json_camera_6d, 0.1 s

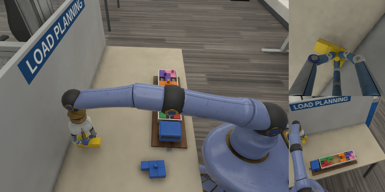R -259 185 808, -9 68 73, -99 -11 -1, 10, tips 0 -13 146, 11 6 146, -12 7 146. Base. Camera 803, 1 -69 -72
{"arm": {"position": [-0.259, 0.185, 0.808], "rotation": [-0.075, 0.723, -0.687, -0.994, -0.113, -0.010], "gripper": 0.010, "thumb": [0.000, -0.013, 0.146], "index": [0.011, 0.006, 0.146], "middle": [-0.012, 0.007, 0.146]}, "base": [0.000, 0.000, 0.000]}

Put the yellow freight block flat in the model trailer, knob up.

{"arm": {"position": [-0.252, 0.161, 0.790], "rotation": [0.012, 0.726, -0.688, -0.997, -0.044, -0.064], "gripper": 0.000, "thumb": [0.000, 0.002, 0.138], "index": [-0.008, -0.004, 0.134], "middle": [0.006, -0.003, 0.134]}, "base": [0.000, 0.000, 0.000]}
